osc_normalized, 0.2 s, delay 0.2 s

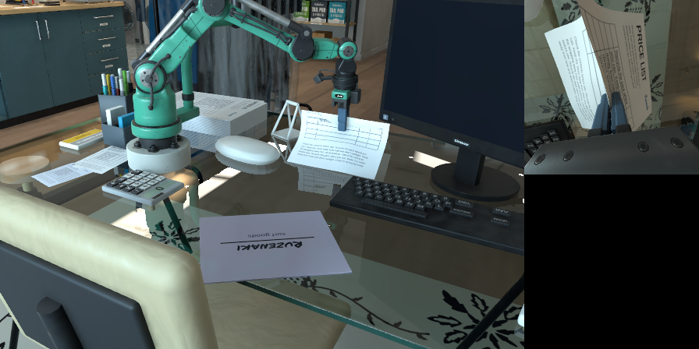R 356 242 84, 0 12 -99, -5 99 12, 2. Camera 685 -736 412, -44 80 -41, 87 49 1

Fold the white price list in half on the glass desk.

[-0.021, -0.040, 0.124, 0.204, -0.001, -0.021, 0.93]
